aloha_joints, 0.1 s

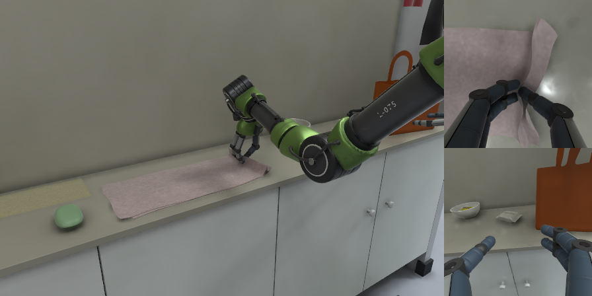R joints 57 -6 117 83 -101 29, 480 -430 112, 97 0 -24, 0 -100 0, 72, tips 0 -45 145, 12 44 147, -12 44 147. L joints 1 36 75 34 -99 93, 714 186 32, 21 11 -97, 0 -99 -12, 0, tips 0 9 144, 12 -5 145, -12 -5 145. Torso joints 556. Camera -109 766 436, 80 -49 -35, -53 -85 -1
[0.017, 0.630, 1.303, 0.595, -1.721, 1.621, 0.00, 0.000, 0.009, 0.144, 0.012, -0.005, 0.145, -0.012, -0.005, 0.145, 0.999, -0.098, 2.043, 1.451, -1.767, 0.506, 0.57, 0.000, -0.045, 0.145, 0.012, 0.044, 0.147, -0.012, 0.044, 0.147, 0.556]

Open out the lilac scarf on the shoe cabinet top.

[0.016, 0.630, 1.303, 0.595, -1.721, 1.623, 0.00, 0.000, 0.011, 0.144, 0.012, -0.004, 0.145, -0.012, -0.004, 0.145, 0.999, -0.098, 2.043, 1.451, -1.767, 0.506, 0.57, 0.000, -0.045, 0.145, 0.012, 0.043, 0.147, -0.012, 0.044, 0.147, 0.556]
